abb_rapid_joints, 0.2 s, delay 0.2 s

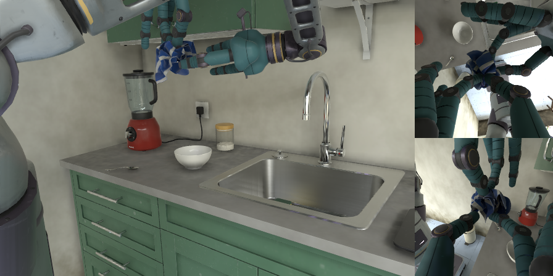R joints 14 54 15 70 43 92 -30, 704 35 1318, -36 92 -13, 93 37 0, 24, tips 0 -27 232, 37 164 207, 0 25 235, -37 164 206. L joints -34 29 -21 77 -10 81 92, 692 90 1391, 1 0 -100, -25 -97 0, 0, tips 0 16 232, 37 -124 232, 0 -13 236, -37 -124 232. Torso joints 197. Camera -82 -665 1332, 75 62 -23, 63 -78 -4
T_ROB_R: MoveAbsJ [13.9,53.6,15.4,70.3,42.9,92.0,-29.6], vmax, fine, tool0;
T_ROB_R: g_MoveTo 23.6;
T_ROB_R: Set_thumb [0.0,-27.2,231.9];
T_ROB_R: Set_index [36.8,163.7,207.0];
T_ROB_R: Set_middle [0.0,24.7,234.7];
T_ROB_R: Set_ring [-36.8,164.4,206.5];
T_ROB_L: MoveAbsJ [-33.5,28.5,-20.8,77.0,-9.9,80.9,91.8], vmax, fine, tool0;
T_ROB_L: g_MoveTo 0.5;
T_ROB_L: Set_thumb [0.0,15.8,232.3];
T_ROB_L: Set_index [36.8,-123.9,232.0];
T_ROB_L: Set_middle [0.0,-13.0,235.7];
T_ROB_L: Set_ring [-36.8,-124.2,232.0];
Set_torso [197.3];

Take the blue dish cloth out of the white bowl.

T_ROB_R: MoveAbsJ [13.8,53.7,15.4,70.3,42.9,92.0,-29.5], vmax, fine, tool0;
T_ROB_R: g_MoveTo 13.8;
T_ROB_R: Set_thumb [0.0,-22.2,231.9];
T_ROB_R: Set_index [36.9,163.9,206.7];
T_ROB_R: Set_middle [0.0,19.7,234.7];
T_ROB_R: Set_ring [-36.9,164.6,206.8];
T_ROB_L: MoveAbsJ [-33.5,28.5,-20.8,77.0,-9.9,80.9,91.9], vmax, fine, tool0;
T_ROB_L: g_MoveTo 0.0;
T_ROB_L: Set_thumb [0.0,-8.9,220.8];
T_ROB_L: Set_index [36.9,-124.6,232.1];
T_ROB_L: Set_middle [0.0,24.0,215.9];
T_ROB_L: Set_ring [-36.9,-124.6,232.2];
